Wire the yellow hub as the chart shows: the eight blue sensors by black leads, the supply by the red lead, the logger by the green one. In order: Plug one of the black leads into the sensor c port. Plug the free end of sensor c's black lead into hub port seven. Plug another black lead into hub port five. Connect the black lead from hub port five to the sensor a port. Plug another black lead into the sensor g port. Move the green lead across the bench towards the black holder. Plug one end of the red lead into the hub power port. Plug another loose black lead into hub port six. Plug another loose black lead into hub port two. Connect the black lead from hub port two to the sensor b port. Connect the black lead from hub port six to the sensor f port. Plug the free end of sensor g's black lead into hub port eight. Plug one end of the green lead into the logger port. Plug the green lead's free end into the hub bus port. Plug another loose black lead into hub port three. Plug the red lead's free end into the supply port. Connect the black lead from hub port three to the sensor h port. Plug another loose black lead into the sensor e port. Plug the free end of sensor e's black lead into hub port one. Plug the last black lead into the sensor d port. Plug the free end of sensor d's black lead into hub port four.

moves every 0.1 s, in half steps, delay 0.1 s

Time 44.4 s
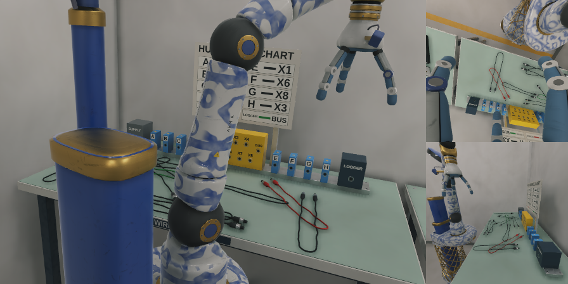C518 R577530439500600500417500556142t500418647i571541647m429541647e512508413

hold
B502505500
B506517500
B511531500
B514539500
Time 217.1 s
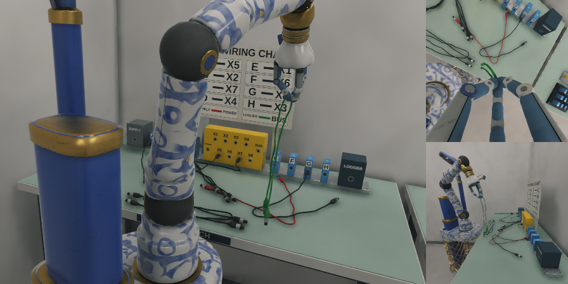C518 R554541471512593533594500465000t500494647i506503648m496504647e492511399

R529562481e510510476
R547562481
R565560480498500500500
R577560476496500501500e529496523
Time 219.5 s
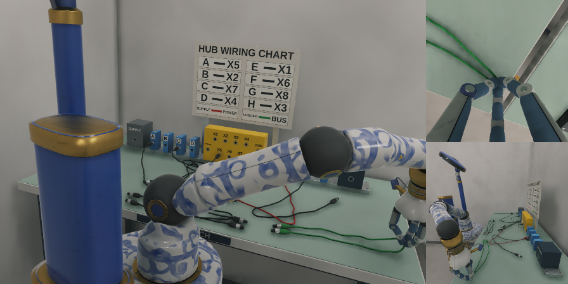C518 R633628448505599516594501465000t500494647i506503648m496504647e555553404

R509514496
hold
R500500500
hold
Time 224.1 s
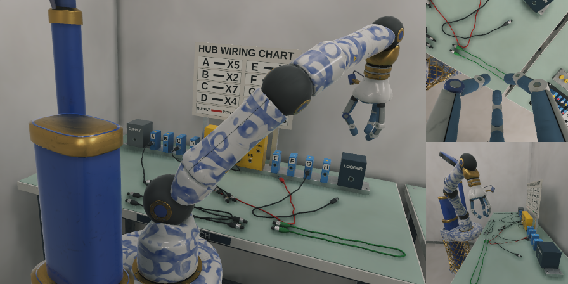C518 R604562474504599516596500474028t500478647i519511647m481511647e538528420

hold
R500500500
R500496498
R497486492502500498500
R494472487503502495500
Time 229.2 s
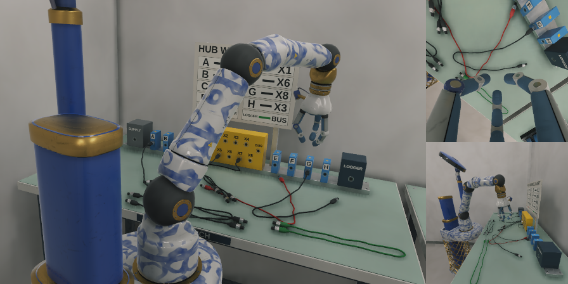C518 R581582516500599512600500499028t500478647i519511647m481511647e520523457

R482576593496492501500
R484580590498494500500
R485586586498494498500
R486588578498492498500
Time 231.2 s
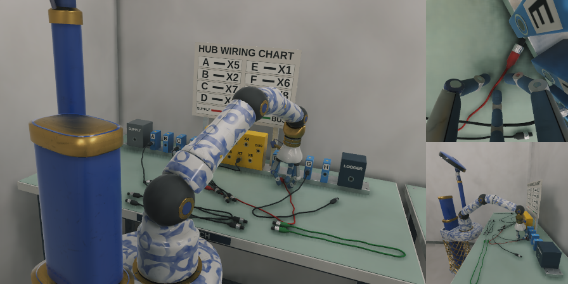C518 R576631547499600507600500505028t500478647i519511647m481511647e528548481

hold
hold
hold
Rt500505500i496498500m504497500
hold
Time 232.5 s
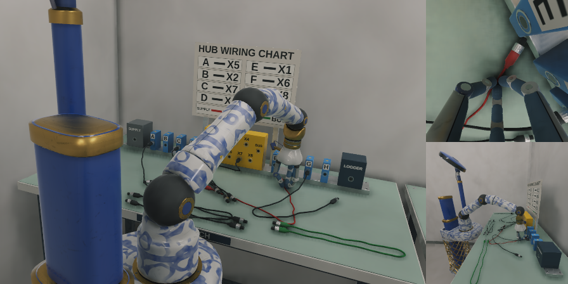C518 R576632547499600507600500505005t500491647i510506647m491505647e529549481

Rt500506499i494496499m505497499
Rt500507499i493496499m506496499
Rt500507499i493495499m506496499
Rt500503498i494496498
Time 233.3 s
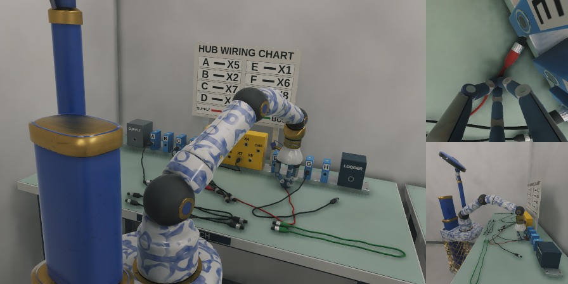C518 R576632547500600507600500505000t500495648i505504649m495504649e529548481

hold
hold
hold
R500504500498500500500
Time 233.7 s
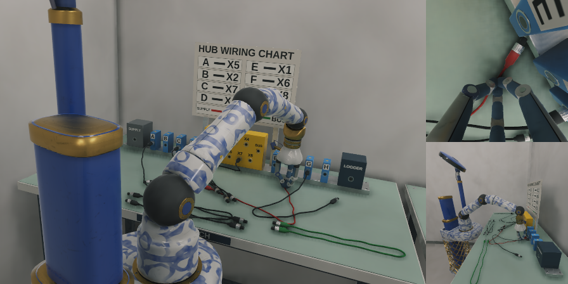C518 R576632547500600507600500505000t500495648i505504649m495504649e529548481

hold
R500504500496500499500
R500506500496500499500
R500506500494500499500
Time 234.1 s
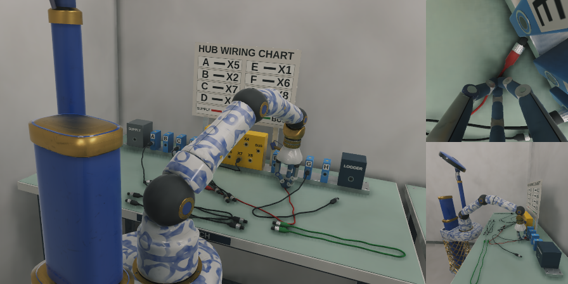C518 R576632547500600505600500505000t500496648i505504649m495504649e529549482

R500508500
R500508500496500501500
R499508496
R498506490
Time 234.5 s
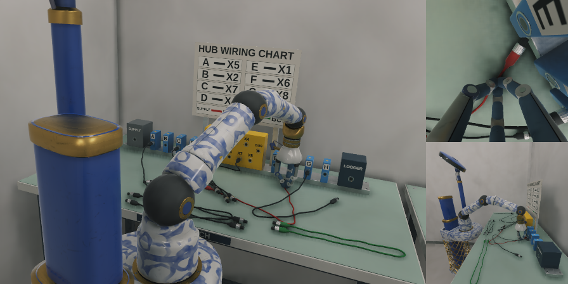C518 R576632547500600502600500505000t500496648i505504649m495504649e528551483

R494504479
R490500465
R482496458498494500500
R474494458500484500500
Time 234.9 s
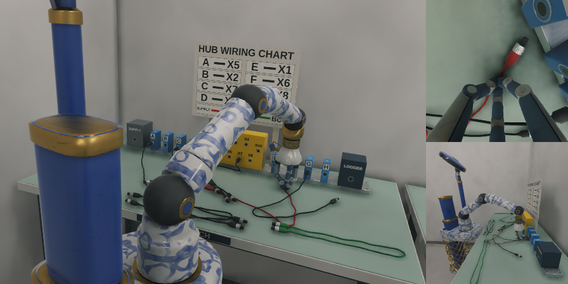C518 R575632542500600502600500505000t500496648i505504649m495505649e527547481

R465492464502476500500
R458492471502470502500
R452494482502468502500
R450498491502468502500
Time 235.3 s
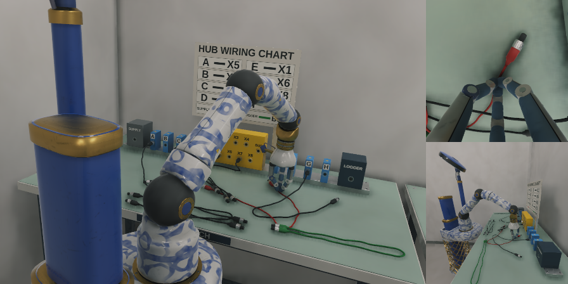C518 R567630535499600504597500524000t500496648i506504649m495505649e524537474

R449502497502468502500
R447504501502468502500
R454502504502472502500
R469502506502480502500t500500499i498498498m502497498
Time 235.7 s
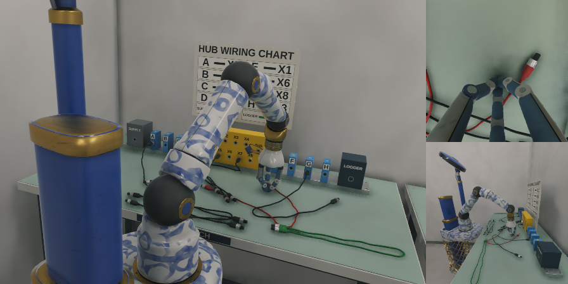C518 R556631535498600506589499545000t500496648i506504649m495505649e520531471

R482502503500488502500
R492500501t500500498m502498498
hold
Rt500503498i496498497m503498497
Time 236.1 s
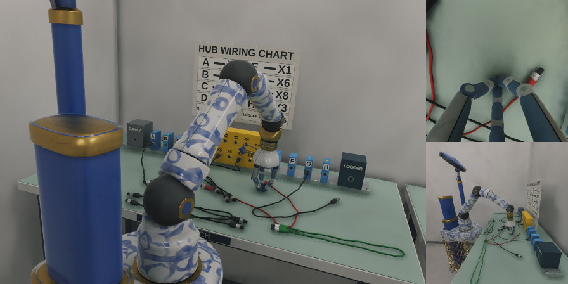C518 R553631536497600506586500552000t500493648i507504649m493505649e519530470

Rt500505498i494497497m505497497
Ri494496496m506496496
Rt500505497i493496496m507496496
Rt500505498m506496497
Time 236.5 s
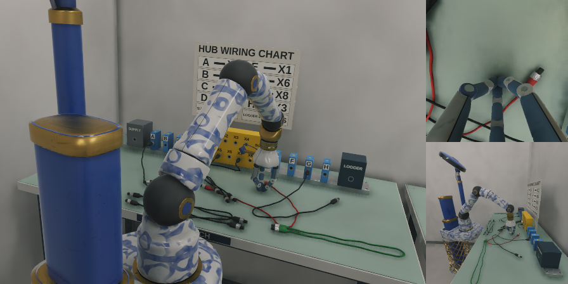C518 R553631536497600506586500552000t500494647i506504648m494504648e519530470

Rm506496496
Rm507496496
Rt500504498i494496497m506496497
hold
Ri494497497
hold
hold
hold
Rm505497497
Ri495497497
hold
hold
Ri494497497m506496497
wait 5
Rt500503498m505497497
hold
Rm506497496
Rt500504497i493496496m506496496
hold
R500494500502500500500t500501498i497498497m503498497
R502484500504500501500t500492500i505503499m495503499
R506472501507502505500t500485500i512507499m488507499
R513462504509502506500t500485500i513508500m487508500
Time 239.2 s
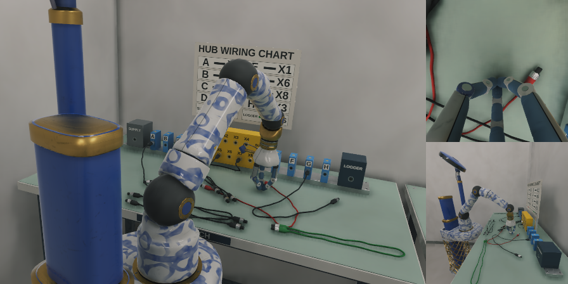C518 R553629536496600508586499551004t500489646i508505647m492505646e519529468

R526458511514502508500t500491500i510506500
R540460517516504507500i505503500m495503500
R546472520514504508500
R542484519512502508500
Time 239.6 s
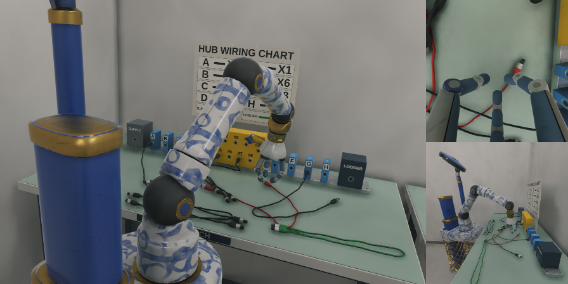C518 R558622538492598516587499550029t500477646i519512647m481512647e522529466

R533494514509502506500t500501500i499499500m501499500
R522498510507502503500
R511500504504500501500
hold
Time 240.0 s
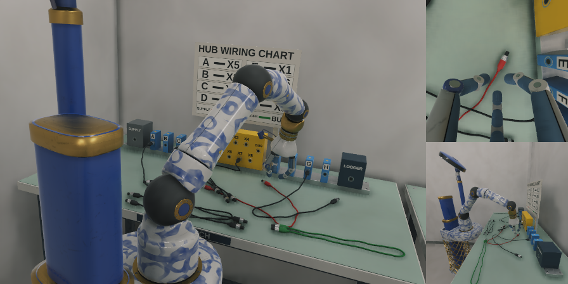C518 R565620541488597522587500548029t500478646i519511647m481512646e527533466

hold
hold
R496508509500498500500
R493520519500496500500
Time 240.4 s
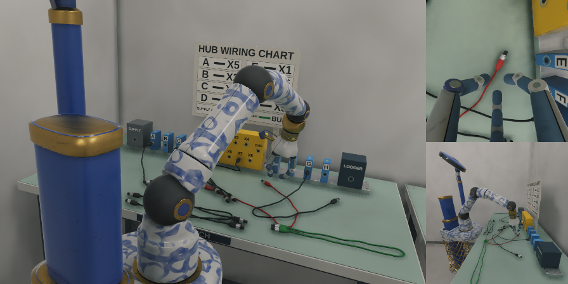C518 R565620542487597523587500549028t500478646i519511647m481511646e528533465

R490536526500494500500
R489546528500494500500
R490542522
R494532511
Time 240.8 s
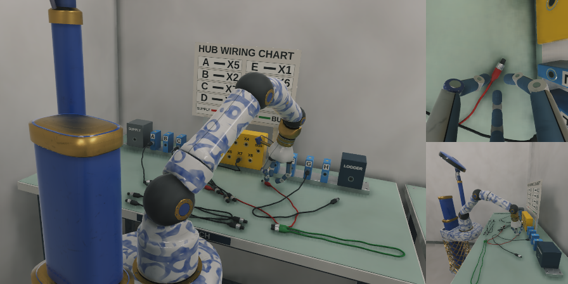C518 R563628547486597522585500552028t500478646i519511647m481511646e529537470

R498520502
R500512502
R500506500
hold
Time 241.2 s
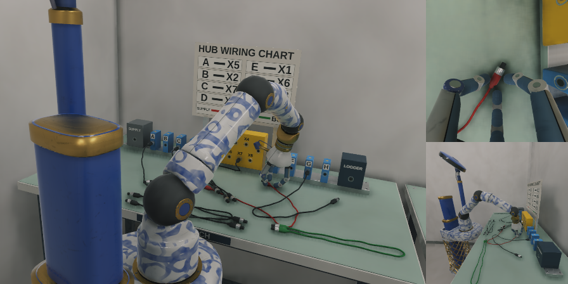C518 R563632548486597522585500552028t500478646i519511647m481511646e530540472

Rm499500500
hold
Rt500502500i498498500m501498500
R500502500496500503500t500505500i496497500m503498500
R500506502495500507500i496497500
R500508502493500507500t500505500i495498500m503498500
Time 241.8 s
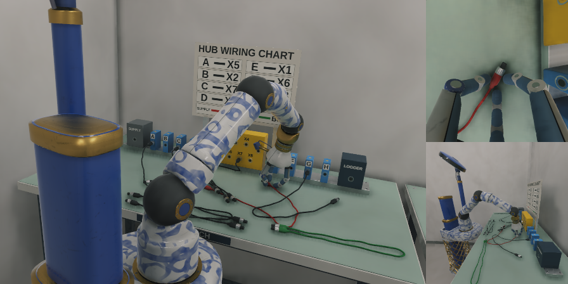C518 R563632548486597521585501552024t500480646i517510647m483510646e530540472

R500510500491500508500t500505500i495498500m503498501
R500510502493500507500t500499500i499500500
R500510502495500505500t500501500i498498499m498501501
Rt500508496i490493494m505496497
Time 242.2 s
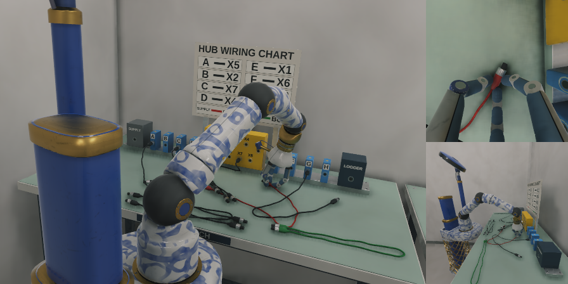C518 R563632548481597517585508552015t500483647i514509647m488507645e532544475

Rt500516493i483489490m512493493
Rt500519491i479487487m516490490
hold
Ri485487489
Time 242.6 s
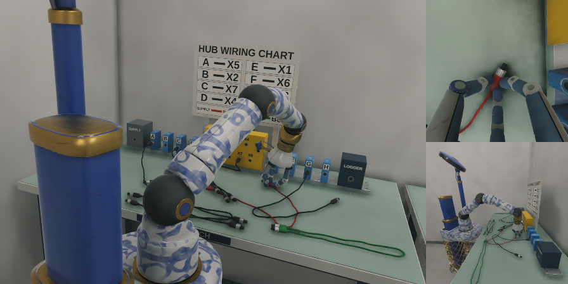C518 R563633548480597516585509552009t500485646i508508645m492507643e532545475

hold
R500500500
R500492500
R502480500
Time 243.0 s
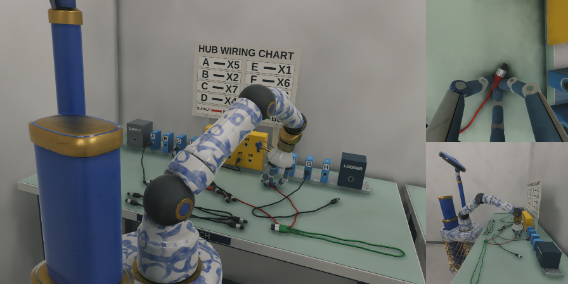C518 R563633548480597515585509552008t500485647i506509644m493506643e532545475

R502466500t500512494i492490494m507494496
R500454500
R500448500
R500452498
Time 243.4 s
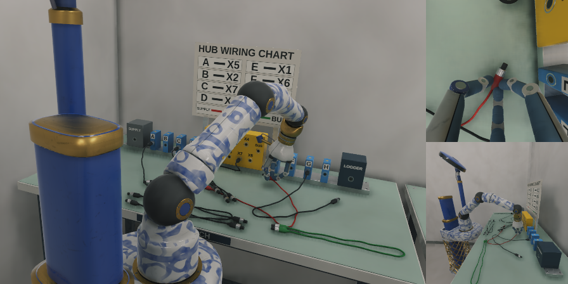C518 R563625548480597516585509552008t500485647i506509645m493507644e531543474

R502462500
R500480500
hold
R500498500
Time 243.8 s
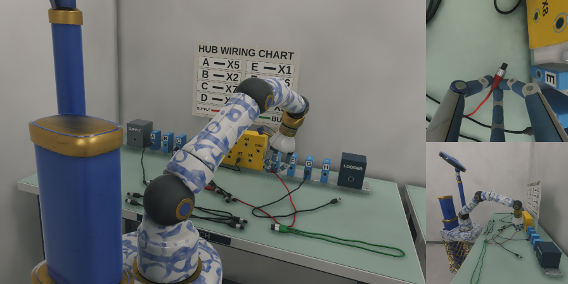C518 R563619548480597516585509552008t500485647i506509645m493507644e530541473

hold
hold
R492488503500504500500
R485474507500510498500e490484492
R470458512499518496500
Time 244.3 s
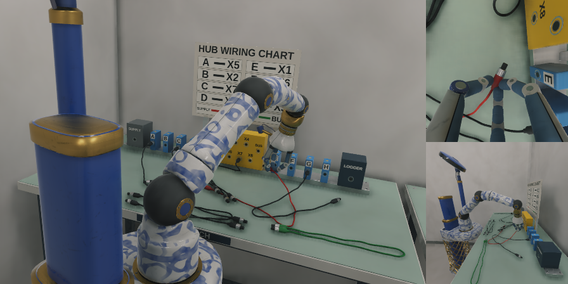C518 R562617549480597516586509550008t500485647i506509645m493507644e529541473

R454448516501526496500
R428444527501534496500
R408448533503538495500t500514493i490489492m509492494
R395460537503540493500t500516492i488488490m511491492
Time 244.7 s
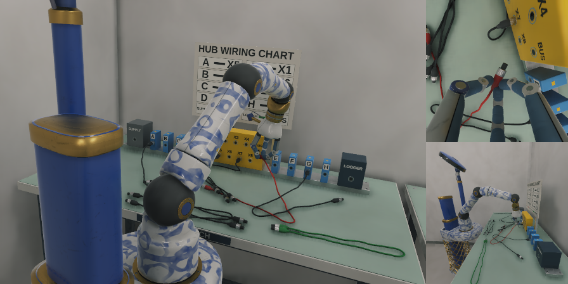C518 R548605554489597521596505528008t500485647i506509645m493507644e517530471

R391472538505542493500t500517491i486487489m513490491
R387484541505542495500
R387494541508542497500
R387504541509542496500
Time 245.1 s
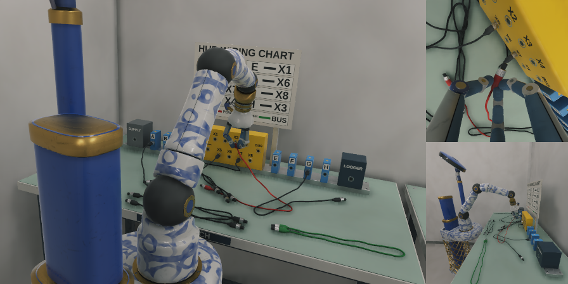C518 R528602562499597526600501502007t500485647i506508644m493506643e505524470

R388514543509542496500
R395530547512542498500
R409544549512540498500
R436554542510530498500
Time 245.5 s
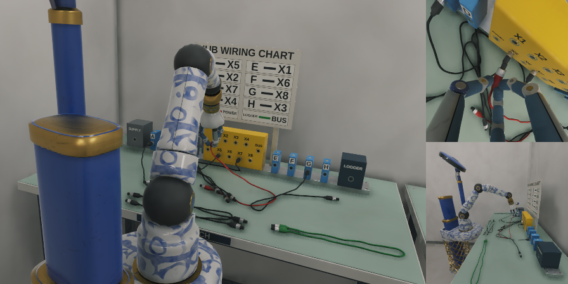C518 R506606571510594532596500471007t500485647i506508644m494506643e491523473

R464556535506518499500
R488546523504510501500
R499532514
R503516506t500515493i489488492m509492494
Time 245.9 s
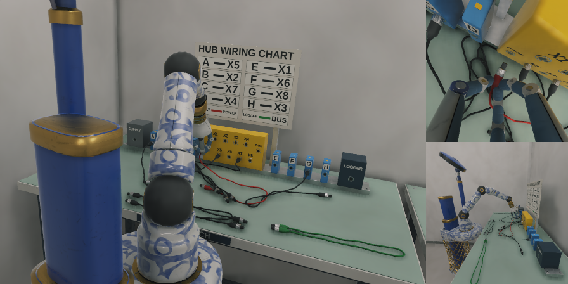C518 R499616578514593534591501460007t500485647i506508644m494506643e484528481

Rt500513494i492490494m506494496
hold
hold
R500500500t500513494m507493495
R503502504
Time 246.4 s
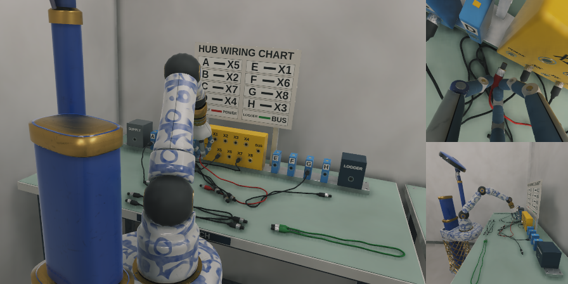C518 R499617579514593535592501460008t500485647i506508645m493507644e484529482

R508504513500504500500
R511506516
R509504515502502498500
R506500509
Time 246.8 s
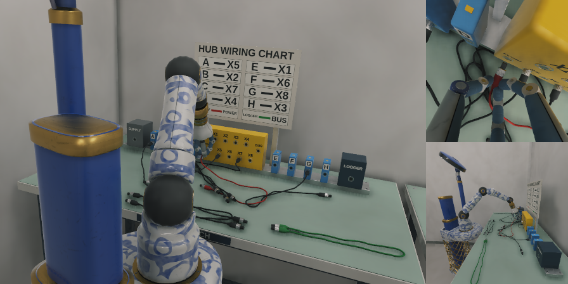C518 R501618581515593534591501458008t500485647i506508645m493507644e484531484

R503498508
R503498508
hold
R501498504
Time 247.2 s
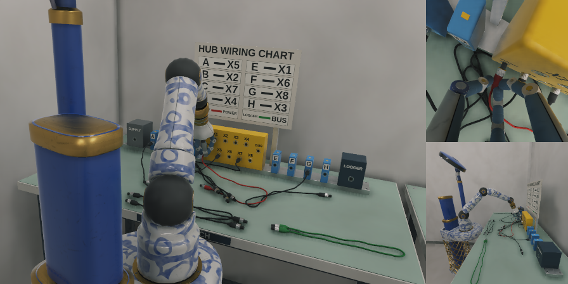C518 R502618583516592535591500458008t500485647i506508645m493507644e484533485

R503498504
R503498504
Rt500514493i491490493m508493494
Rt500515492i489489491m510492493
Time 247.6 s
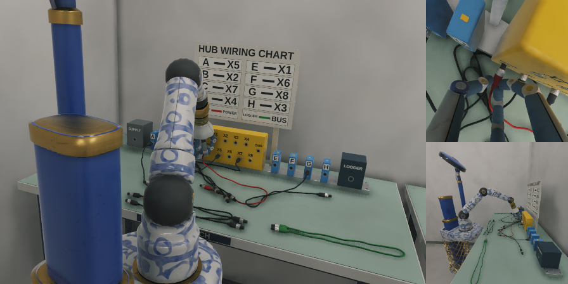C518 R502618583516592535591500458008t500485647i506508645m493507644e484533485

Rt500517491i487488490m511491491
Ri486487489m512490491
Rt500517491
hold
hold
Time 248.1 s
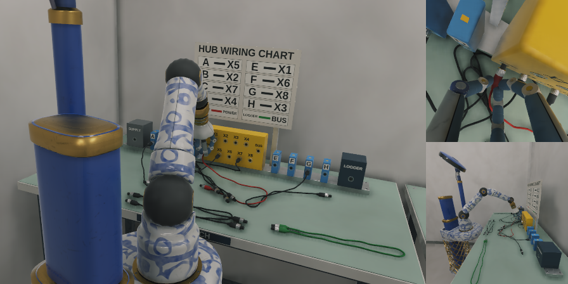C518 R502618583516592535591500458007t500485647i506508644m493506643e484533485

hold
R503494504t500520489i483485486m515489489
R503490508t500525485i478482480m520485483
R505490507500502500500t500526484i477482479m521485482
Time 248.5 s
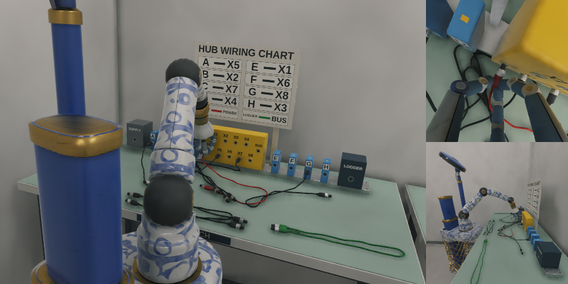C518 R502618583516592535591500458007t500485647i505508644m494506643e484533485

R506494509i477481479m522485482
R506496511
R508496513
R511496514
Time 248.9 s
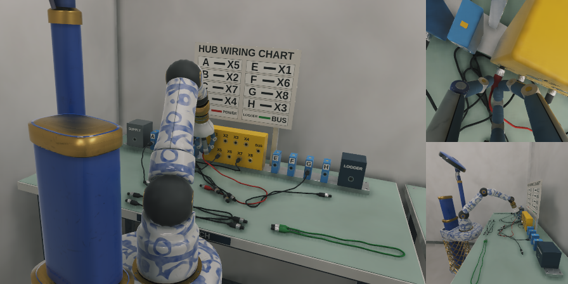C518 R502616584516593534591500458006t500486646i504509644m493507643e485534486

R511496516
R511498516
R508498513
hold
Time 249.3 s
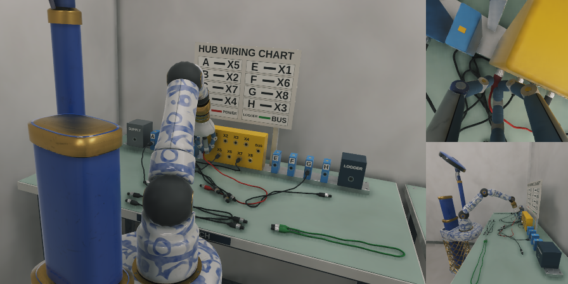C518 R503616585515593534591500458006t500485646i503508644m493506643e485535488

R508498511m523485481
R505498505
R502498500
R499500496
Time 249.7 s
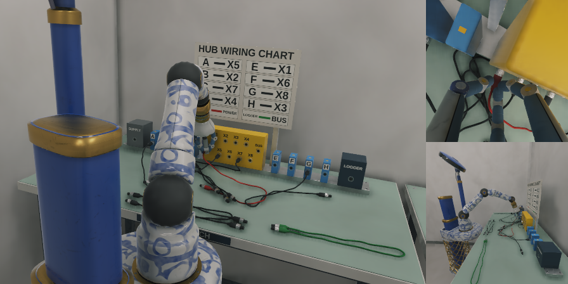C518 R503616585515593534591500458006t500485646i503509644m493506643e485535487

R499500494
R499498496
hold
hold
